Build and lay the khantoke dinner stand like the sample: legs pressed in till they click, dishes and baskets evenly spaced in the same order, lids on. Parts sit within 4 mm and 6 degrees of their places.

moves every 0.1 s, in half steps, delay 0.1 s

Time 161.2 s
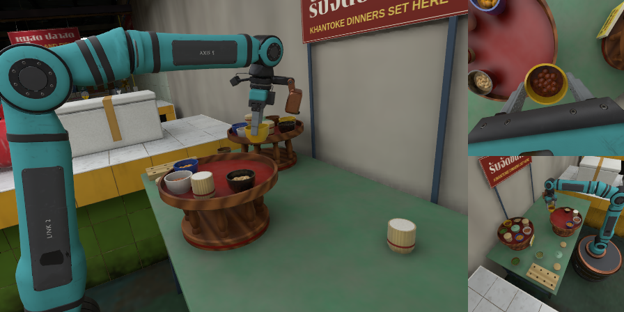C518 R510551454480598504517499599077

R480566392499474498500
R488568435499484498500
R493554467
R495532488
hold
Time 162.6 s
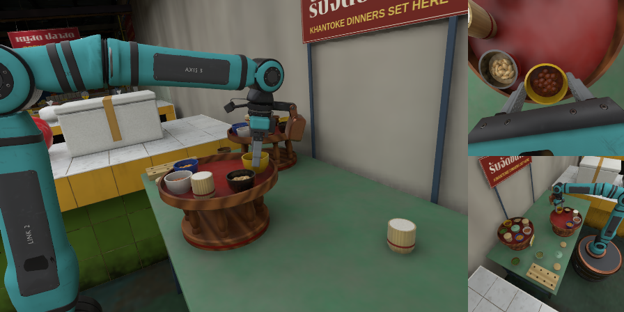C518 R506566436480598500502500600077

R500520500
R497514500
R497506500500500500514
R499500498499500498509
hold
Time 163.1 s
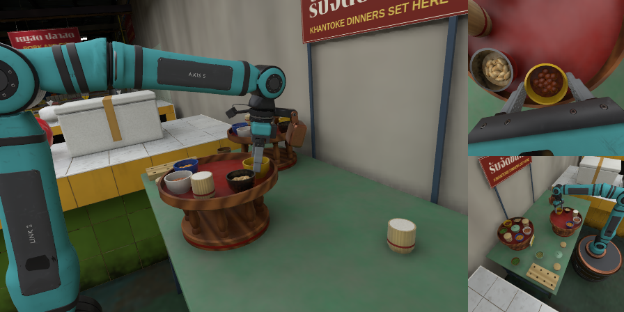C518 R507569436478598500501500600091

hold
R497498500
hold
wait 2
R499482498502500499512
R499464498
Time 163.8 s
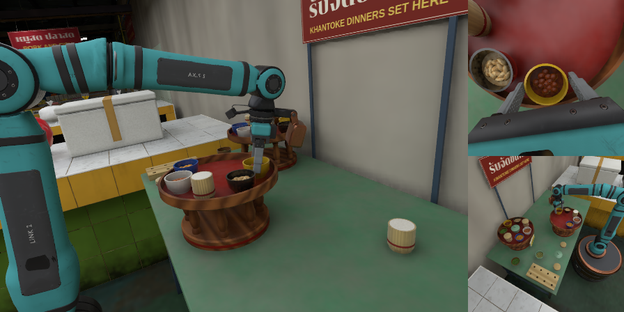C518 R507570436479598500501501600088

R499438498
R495424504
R488434523500504500500
R474454547499508498500
R457480583500516497500
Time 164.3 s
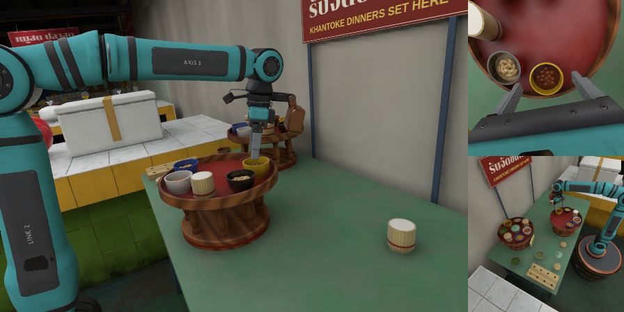C518 R506557438480598500503500600098

R443496613501520494500
R432508634499524493500
R427516644499526493500
R425518648501528492500
R425520648501528492500
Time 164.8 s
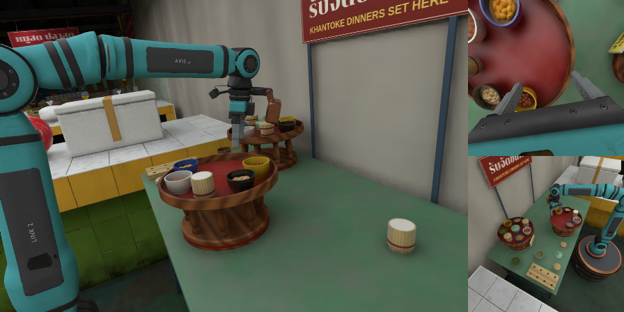C518 R493557465485599502519501598098

R425520648501526492500
R425524648499526493500
R424526646499526493500
R426530645499528493500
R427534644499528493500
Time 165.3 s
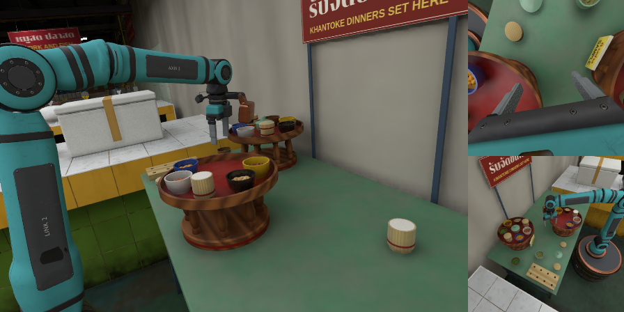C518 R476563498492600503539501592098

R429540643499526493500
R427550641499526496500
R429560637499524496500
R433574629498524494500
R439588618498522494500
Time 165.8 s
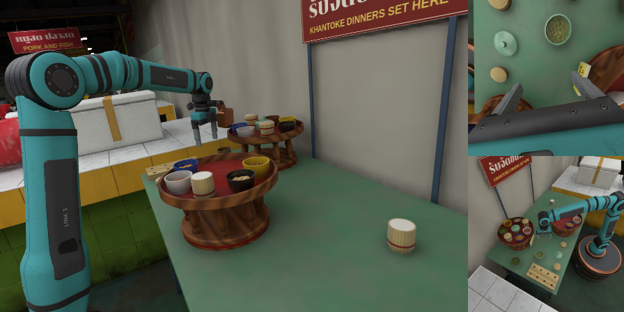C518 R461574530497600502557500582098

R451600595499518496500
R464604569499512498500
R478586539500508500500
R491564518
R495532504
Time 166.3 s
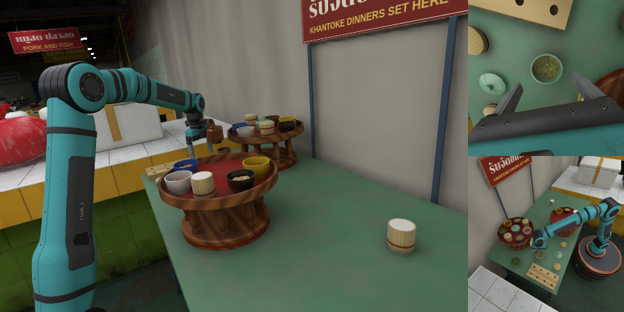C518 R452595547500600500566500576098

R499512498
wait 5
R500496497
hold
hold
hold
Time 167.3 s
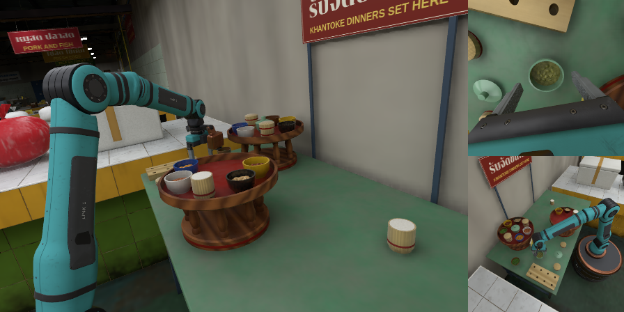C518 R452598548500600500566500575098

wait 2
R499504498
R499514498
R499532498
R499542498
R500540497
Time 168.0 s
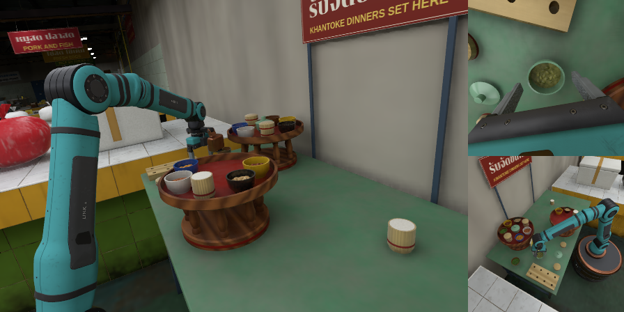C518 R452602548500600500566500575098

R500528497
hold
R499504498502500499460
R499498498502500499460
R499498498500500500460
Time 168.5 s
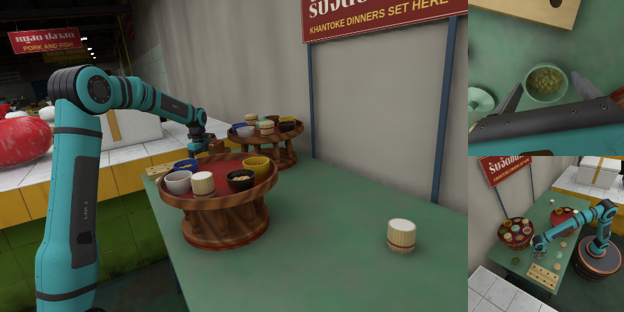C518 R452607548500600500566499575077

R499496498500500500460
R499496498500500500490
R499496498500500500490
R500496497500500500490
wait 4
R499478496
R501454494
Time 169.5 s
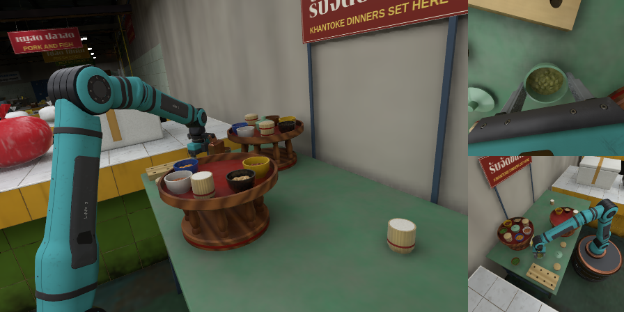C518 R452607548500600500566500575076

R501418486
R505392472
R512370449
R518364425
R523368400
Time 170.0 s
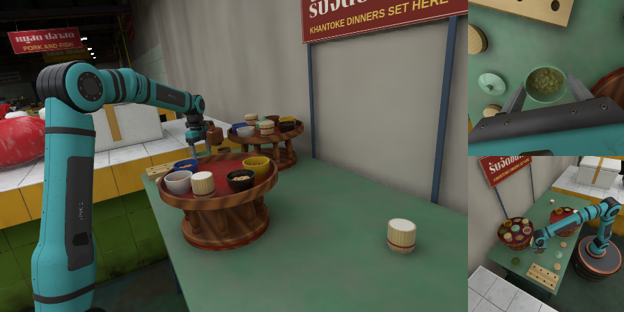C518 R453587542500600500566500575076

R528382380
R531400365
R536414356
R537428347
R539438343
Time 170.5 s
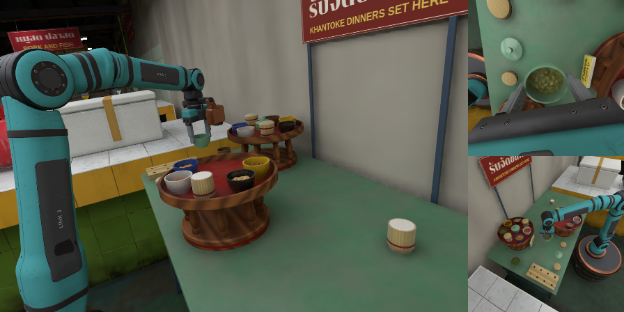C518 R460564514500600501566499575076

R538448339
R539456337
R539462335
R541466333
R540470332
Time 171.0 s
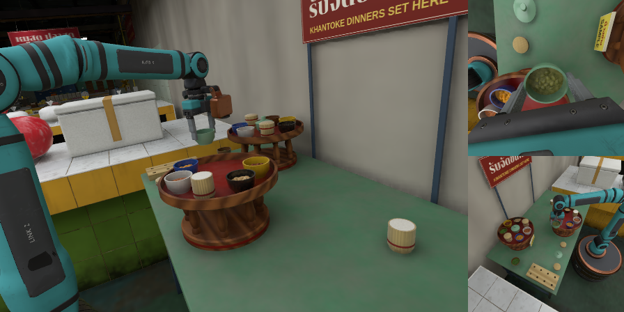C518 R469553479500600501566499575076

R539476335
R539494343
R536518358
R526554390
R517578423
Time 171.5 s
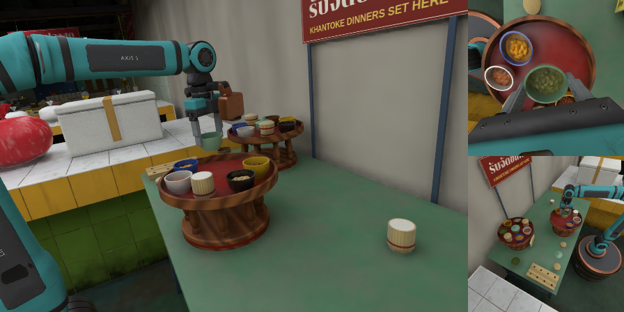C518 R476551447500600501566499575076

R510580458
R505562478
R501534492
hold
hold
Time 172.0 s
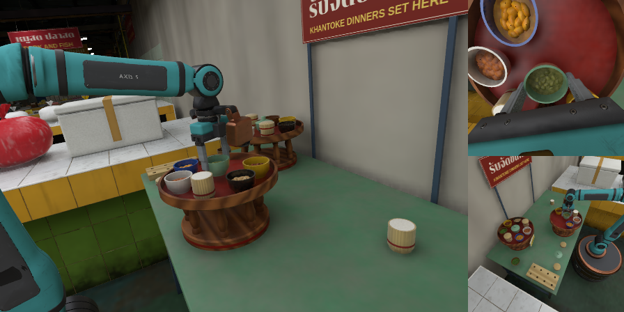C518 R479566437500600500566500575076

hold
hold
hold
R497498500
hold
R497498500
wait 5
R497506500
R497514500
R498520501
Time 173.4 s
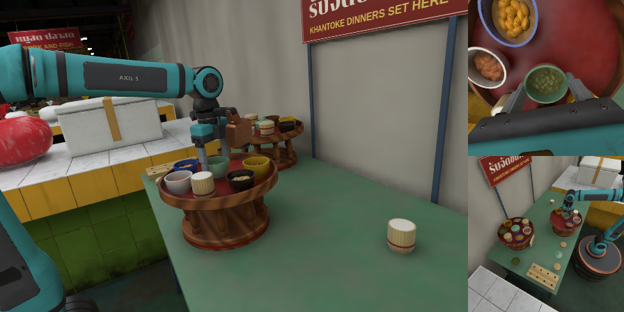C518 R479567437500600500566500575076

R500518500
R499512498
R499504498500500500514
R497500500500500500510
hold
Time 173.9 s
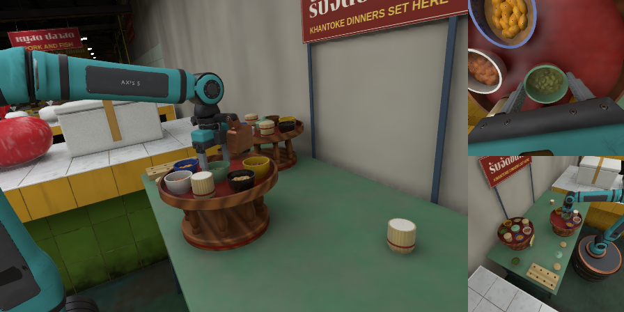C518 R479570437500600500566500575089

hold
R499498498
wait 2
R499482498
R499464498
R499440498
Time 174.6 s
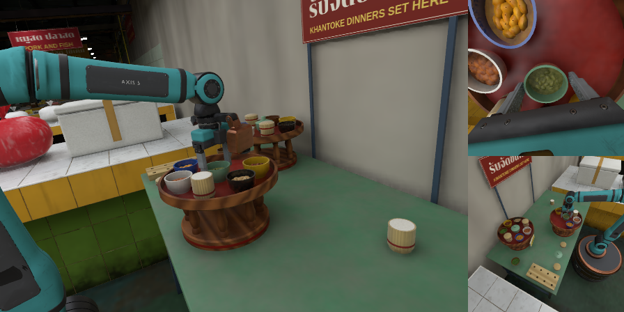C518 R479568437500600500566500575087

R505428496
R525438487
R555460472500500500492
R594486456
R623502442
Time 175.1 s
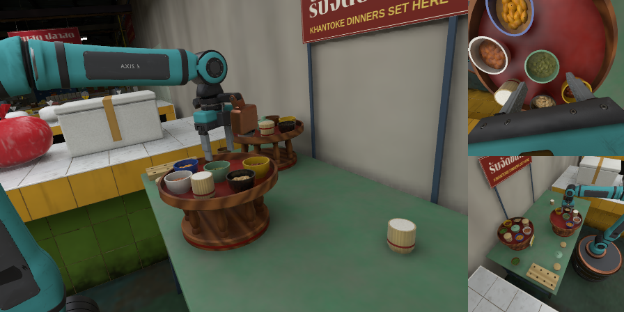C518 R487557433500600500566500575079

R641510432
R649514428
R650518427
R652520426
R652522426
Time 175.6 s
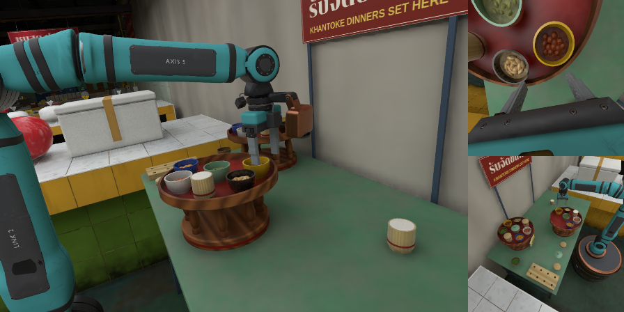C518 R520560418499600501566500575079

R653524427
R651528429
R651534429
R649542428
R646550431
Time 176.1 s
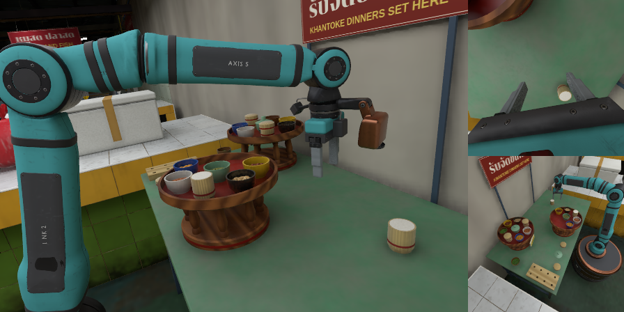C518 R551566404499600501566500575079

R640562433
R632576440
R608592449
R583598462499498498500
R549584478
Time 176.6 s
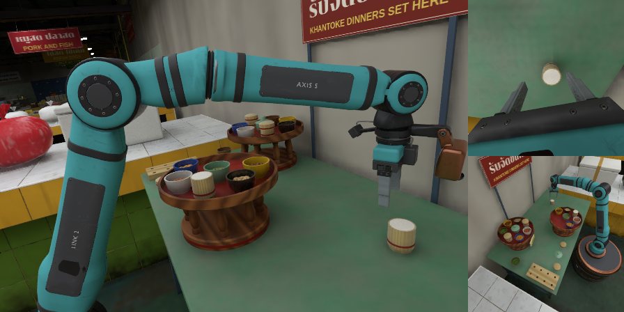C518 R582585389499600500566500576079

R522562489
R506532498
R500512500
hold
hold
